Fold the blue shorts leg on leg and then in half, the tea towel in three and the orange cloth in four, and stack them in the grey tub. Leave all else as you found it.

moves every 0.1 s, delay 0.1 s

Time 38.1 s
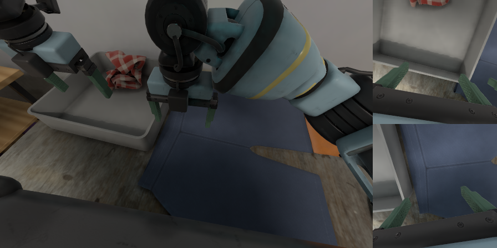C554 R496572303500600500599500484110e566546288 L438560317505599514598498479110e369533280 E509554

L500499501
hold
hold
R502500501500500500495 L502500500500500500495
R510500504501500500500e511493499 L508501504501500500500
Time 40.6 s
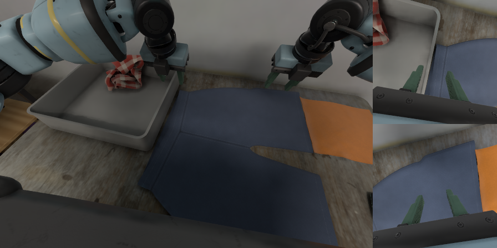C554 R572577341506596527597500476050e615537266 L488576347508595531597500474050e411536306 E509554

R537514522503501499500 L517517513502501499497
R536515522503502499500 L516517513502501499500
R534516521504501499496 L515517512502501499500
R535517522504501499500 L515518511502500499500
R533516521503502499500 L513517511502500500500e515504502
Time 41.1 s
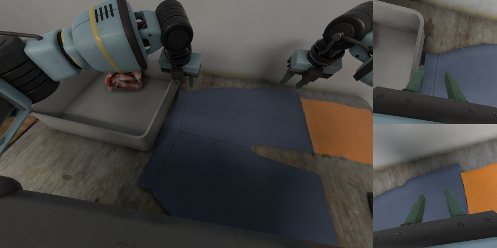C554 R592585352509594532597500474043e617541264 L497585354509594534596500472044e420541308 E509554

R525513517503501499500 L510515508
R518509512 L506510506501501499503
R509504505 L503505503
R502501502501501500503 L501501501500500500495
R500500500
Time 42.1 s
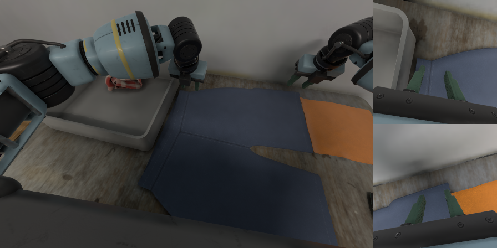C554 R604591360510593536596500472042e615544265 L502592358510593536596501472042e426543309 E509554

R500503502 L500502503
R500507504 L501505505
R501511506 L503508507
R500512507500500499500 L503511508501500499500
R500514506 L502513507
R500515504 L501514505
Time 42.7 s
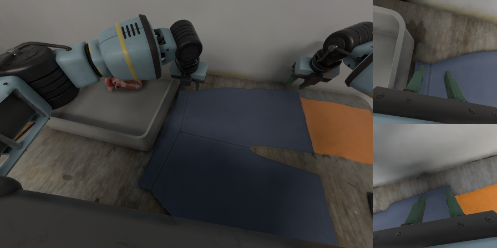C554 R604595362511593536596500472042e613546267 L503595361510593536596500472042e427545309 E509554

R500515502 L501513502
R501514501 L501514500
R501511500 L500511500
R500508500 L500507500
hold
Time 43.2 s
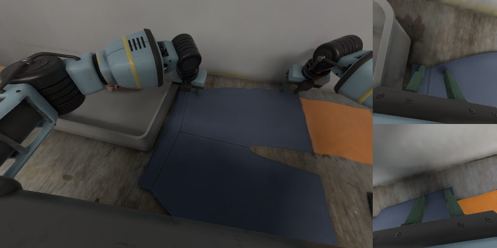C554 R604603364511593536596499472042e612549268 L503602362511593536596500472042e428549308 E509554

L500502500
hold
hold
R500504499 L501502500
R501505499 L501503500
L500503500
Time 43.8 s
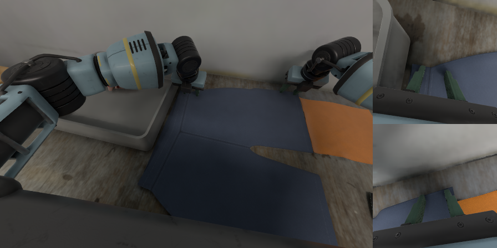C554 R604603364511593536596499472042e612549268 L504603363511592537596500472042e429550308 E509554

R500505500
hold
hold
R499505500499500500495 L502503500499500500495
R498505500499500500490 L503503500499500500490
R498504500 L503503499
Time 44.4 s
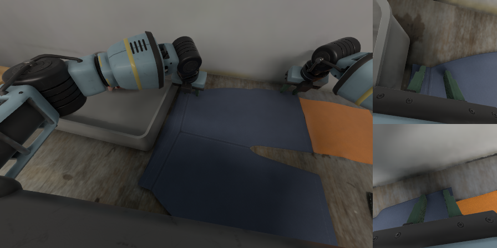C554 R604603364511593536596500472032e612550268 L504603363510592537596500472033e429550309 E509554

R498504500499500500496 L503503499500500500495
R497504500 L504503499
R497504501499500500495 L504502499499500500495
R496504501 L504502499
R497503501500500500495 L504502500500500500495
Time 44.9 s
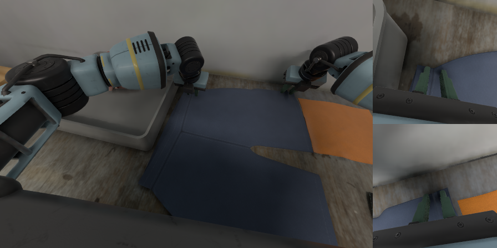C554 R603603364511593536596499472023e611550269 L505603362510593537596501472023e430550309 E509554

R497503501 L503502499
R497503501500500500495 L503502499500500499495
R496503501 L503502499
R496503501499500500496 L503502500499501500496
R496503501 L504502499
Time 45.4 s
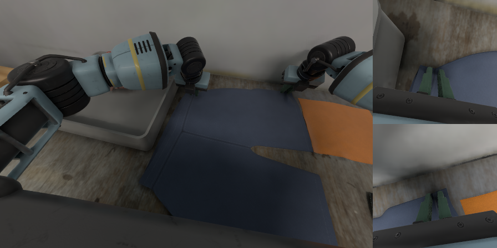C554 R601603365512592536596499471010e611550269 L507603362511592537596500472009e431550308 E509554

R497503501500499501497 L504501499500500500497
R497503501 L504501499
R497502500
R497502500499500500500 L502501500
hold
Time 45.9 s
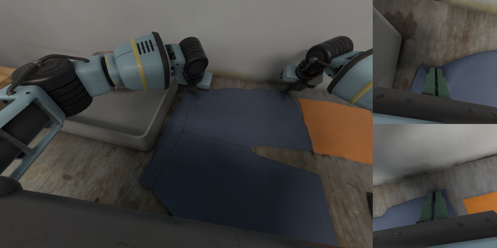C554 R600603365511593536596500472006e610550269 L508603361510593537596500472003e432550308 E509554

hold
R500502500500500500490 L501501500500500500495
hold
hold
hold
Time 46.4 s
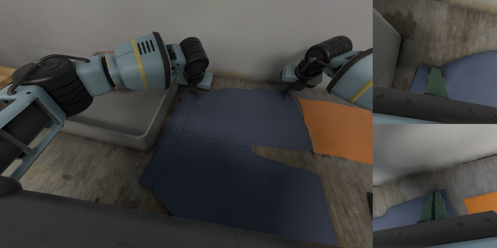C554 R600603365511593536596499472003e610549270 L508603361510592537596500472000e433550308 E509554

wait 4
R500498499 L500498500
R500494498 L499495499
R499488496 L499492497
R498484494 L499489496e497491501
R498482494e506488495 L499488497
R498482495 L499488497
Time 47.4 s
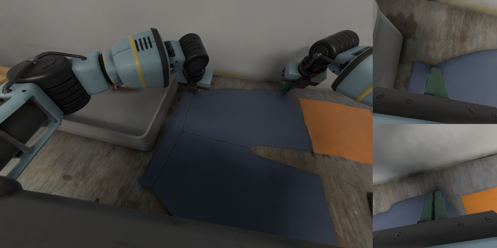C554 R599599363511593536596499472003e612547268 L508601360510593536596500472000e431548308 E509554

R498483495 L499489497
R498485495 L499489497
R499486496 L499491498
R499490497 L500494498
R500495498
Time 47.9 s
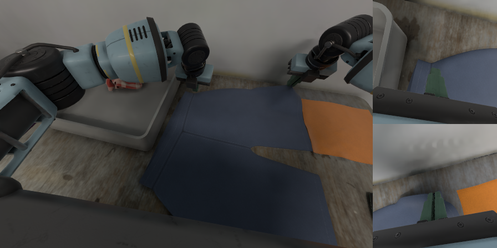C554 R598590360511593536596499472003e614543267 L507594358510592537596500472000e430545309 E509554

hold
hold
hold
L499500501500500500514
L498500502500500500526
L498501502
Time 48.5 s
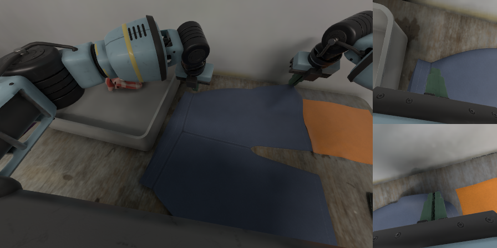C554 R598589360511593536596499472003e614542266 L507594358510593537596500472003e430545309 E509554

L497502502499500500525
L497503503
L497504503500500500516
L497507502
L498510502
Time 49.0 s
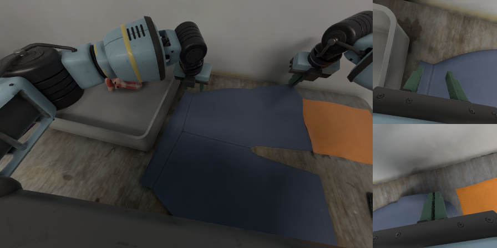C554 R598589360511593536596499472003e614542266 L506595360510593536596500472056e429545309 E509554

L499512501
L500513500
L500514500
L500513500
L500510500
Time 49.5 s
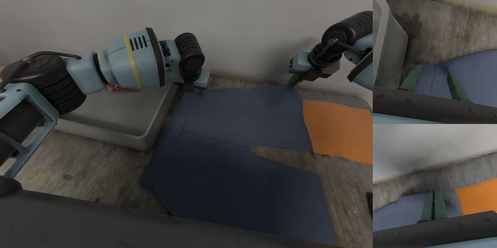C554 R598589360511593536596499472003e614542266 L505601360510593536596500472056e429549308 E509554

L500507500
hold
hold
hold
L500504500499500500495
hold
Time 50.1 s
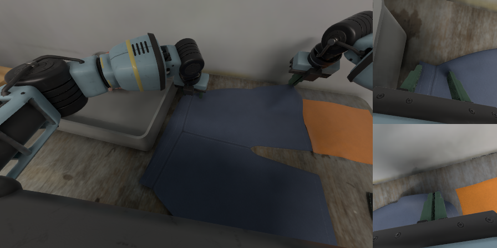C554 R598589360511593536596499472003e614542267 L505603360510593536596500472056e429550308 E509554

hold
hold
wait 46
L500504500500500500494
hold
hold
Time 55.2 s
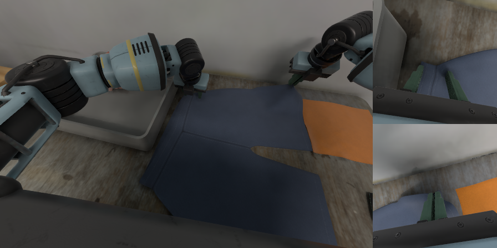C554 R598589360511593536596499472003e614542267 L505604360510593537596501472046e430550308 E509554

hold
L500504499499500499495
hold
hold
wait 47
L500504500499500500495
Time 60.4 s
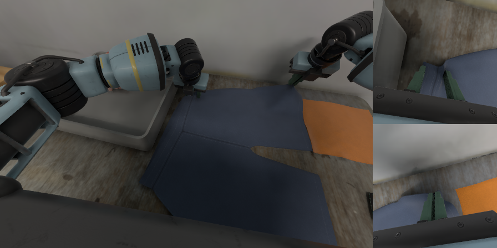C554 R598589360511593536596499472003e614542266 L505603360510593536596500472041e429550308 E509554

hold
hold
L501504499499500500497
hold
hold
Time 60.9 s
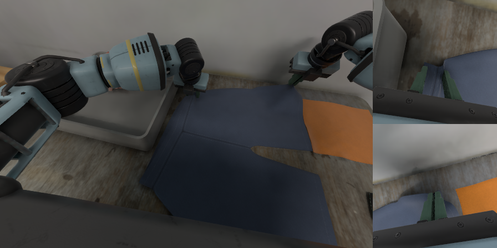C554 R598589360511593536596499472003e614542267 L505604360510593536596500472033e429550308 E509554

L500504499500501500497
hold
L500504500499500499497
hold
L500504500499500500497
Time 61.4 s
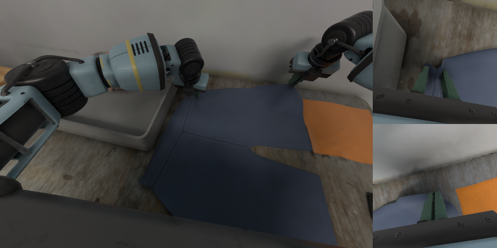C554 R598589360511593536596499472003e614542267 L505603360511593536596500472028e429550308 E509554

hold
L500504500500500500497
hold
L500504500499500500497
hold
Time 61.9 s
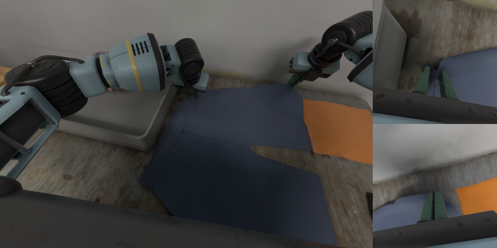C554 R598589360511593536596499472003e614542267 L505603360510593536596500472021e429550308 E509554

L500504500500500500497
hold
L500504499500500500497
hold
L500504500499500500497
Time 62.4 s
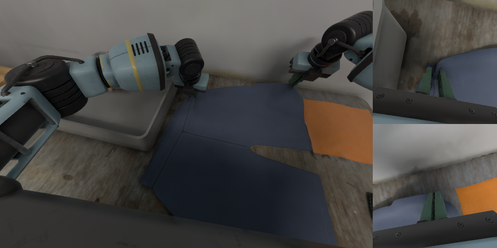C554 R598589360511593536596499472003e614542266 L505603360510593537596500472015e429550308 E509554

hold
L500504500499500500497
hold
L500504500500500500497
hold
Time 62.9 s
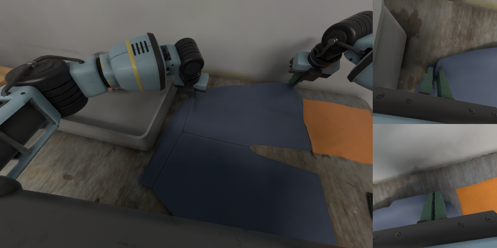C554 R598589360511593536596499472003e614542267 L505603360511593536596500472007e429550308 E509554

L499504500500500500497
hold
hold
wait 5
R499494498 L499501500
R499487495 L500497499
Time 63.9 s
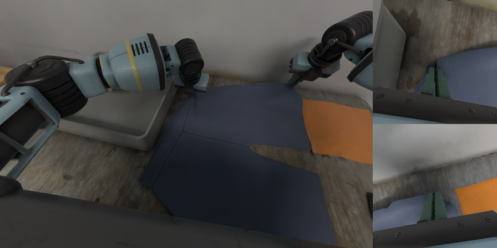C554 R598589360511593536596499472003e614542267 L505603360511593536596500472005e429551308 E509554

R499480492 L501491497e500492501
R498476488 L502486496
R498473486 L502485496
R497473485 L502485496
R496475485 L502486496
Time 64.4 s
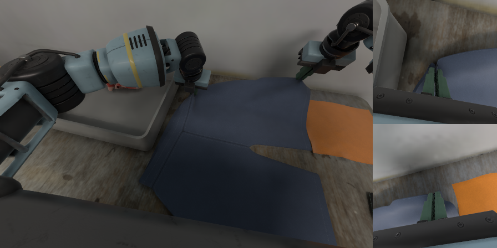C554 R597578355511593536596499472003e617538263 L506598358511593536596500472005e429547309 E509554

R495476485 L502486496
R495476484 L503486495
R495476483 L502486494
R495476482 L502487494
R495478481 L501488494
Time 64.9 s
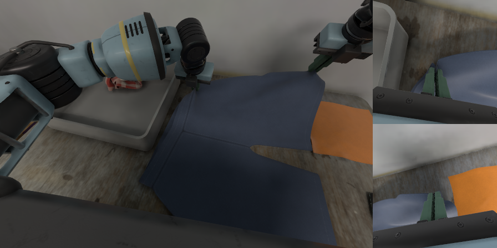C554 R595565346511593536596499472003e621533259 L507591356511593536596500472005e429544309 E509554

R495479480 L502488493
R495480480 L501488493
R494479480 L501489493e499491500
R493480479 L501489493
R493481479 L501489493
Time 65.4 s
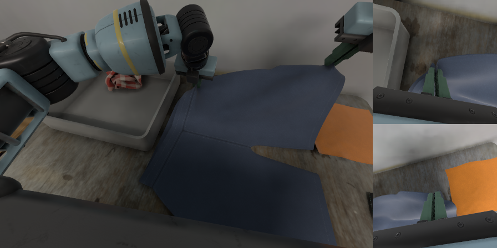C554 R592553336511593536596499472003e624528254 L508584352511593536596500472005e429540309 E509554

R493483479 L500491493
R494487483 L500493494
R496490488 L500495496
R498495494 L500497498
hold
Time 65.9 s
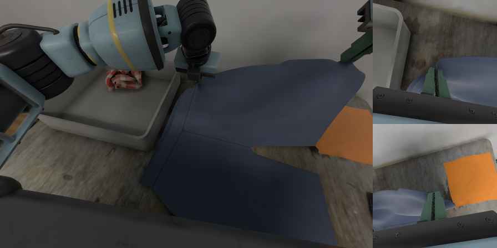C554 R588545326511593536596499472003e626525251 L508580349511593536596500472005e428538309 E509554

L500500500
hold
R500500500
B496500500
B486502500
B473503500
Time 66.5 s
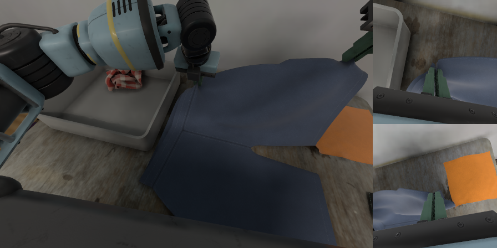C554 R588545325511593536596499472003e626525250 L508580349511593536596500472005e428538308 E509554

L499497497500500500500 B461505500
B452506500
B444507500
B439508500
B436508500
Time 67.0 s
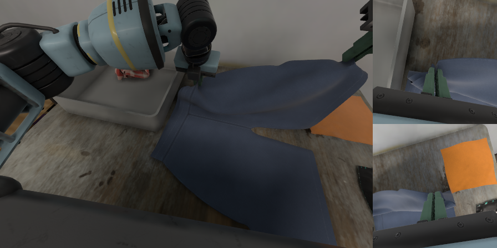C554 R588545325511593536596499472003e626525250 L508580349510593535596500472005e428538308 E509554

B437508500
B440508500
B446507500
L500501501 B453506500
B463505500
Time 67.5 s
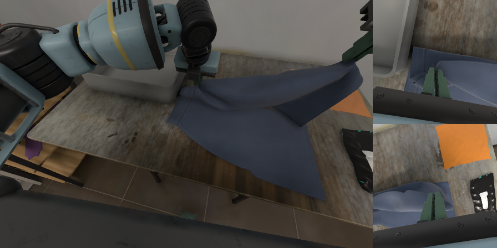C554 R588544326511593536596499472003e626525251 L508580349511593536596500472005e429538309 E509554

B475503500
B487501500
hold
hold
hold
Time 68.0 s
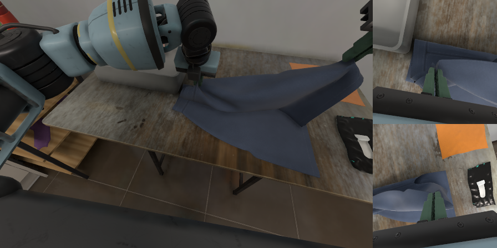C554 R588544326511593536596499472003e626525251 L508580349510593536596500472005e428538309 E509554

hold
hold
hold
hold
hold
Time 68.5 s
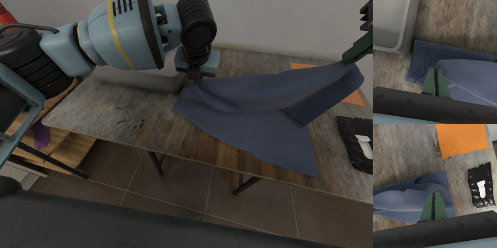C554 R588545326511593536596499472003e626525251 L508580349510593536596500472005e428538309 E509554

hold
hold
hold
hold
hold
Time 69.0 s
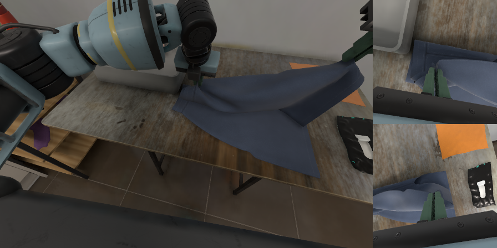C554 R588545325511593536596499472003e626525250 L508580349510593536596500472005e428538309 E509554

hold
hold
hold
hold
hold
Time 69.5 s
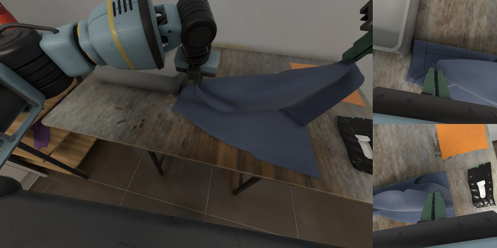C554 R588545325511593536596499472003e626525250 L508580349510593536596500472005e428538309 E509554

hold
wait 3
R501498503 L501496505
R502497508 L503492510501500500500
R504495512501500500500 L504488515502500500500
R505494515 L505487519503500499500
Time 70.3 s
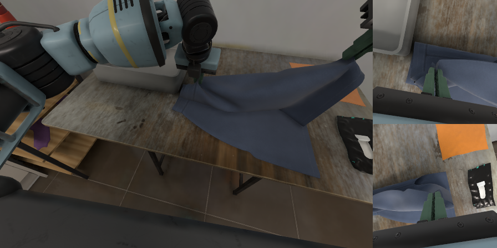C554 R589544327511593536596499472003e625525251 L509578351510593536596500472005e430537309 E509554

R505494518502500500500 L506487521503500499500
R505495520 L506488522503500499500
R506496520502500499500 L507489523503500499500
R506496521 L507491524503500499500
R506498522502500500500 L507493524
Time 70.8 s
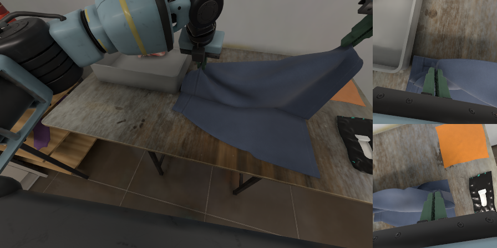C554 R592541337511592538596500472003e622524256 L512572362512591540596500472005e436534309 E509554

R507499522 L507495524503500500500
R507500523 L507496524503499500500
R507499523502500499500 L507497525503499499500
R507499523 L507497525502500499500
R507500523 L507498524503500499500
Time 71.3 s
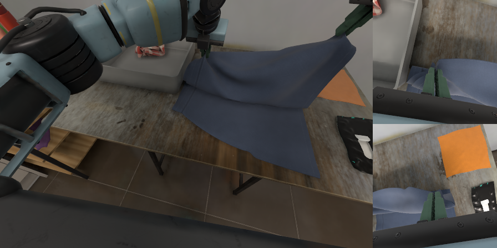C554 R595541349512591540596500472003e616523262 L516569375512589544596500472005e447533307 E509554

R504504516502501499500 L505501518505500499500
R501508507504500499500 L503505511506500499500e498501499
R498512495 L500510502506500498500
R497515486502500500500 L499512495505500498500
R496517483502500499500 L497513492504500499500
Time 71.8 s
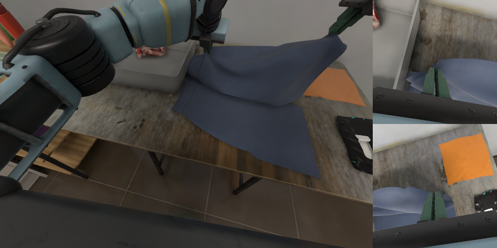C554 R597544355513589544596500472003e615524264 L518571383514585551596500472005e451534307 E509554

R495518483502500499500 L498512491504500499500
R495517483502500500500 L498511491504500499500
R495516482503500500500 L497511491504500499500
R495516482 L497509491504500498500
R495516482502500500500 L497508490504500498500
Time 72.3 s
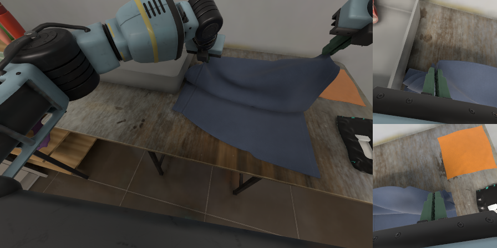C554 R594553346514587548596500472003e623530256 L517577379516580558596501472005e441538308 E509554

R495515481503500499500 L497508490504500499500
R495513481503500499500 L497507491504500499500
R495511485 L498504492503500499500
R497507490501500500500e505501492 L498503494502500500500
R499504495e503499495 L499502497501500500500
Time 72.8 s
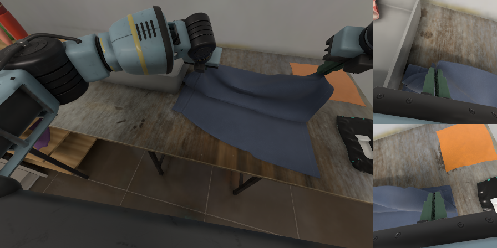C554 R591560336515584552596500472003e628535249 L515581374518575564596500472005e434541309 E509554

Re501498498
hold
hold
hold
R500499501
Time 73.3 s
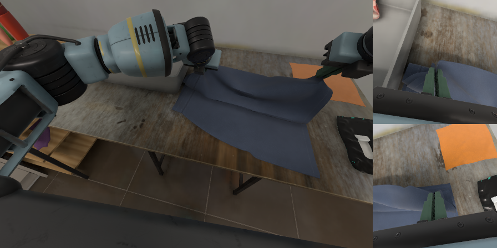C554 R591562335515584552596500472003e629534247 L515582373519574564596500472005e433542309 E509554

R501496504 L501499501
R503492508 L501498502
R505488513499500500500 L501496503
R506485516 L501495504
R506484518499500500500 L502494504
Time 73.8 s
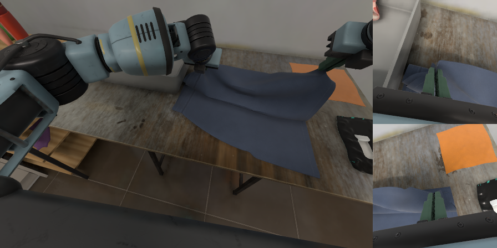C554 R593558339515584551596500472003e628533250 L516580374518574564596500472005e434542309 E509554

R507485518499500501500 L502495504
R508485518499500501500 L502495504
R508485519499500500500 L502495504
R507486519498500500500 L501495504
R507487519 L501496503
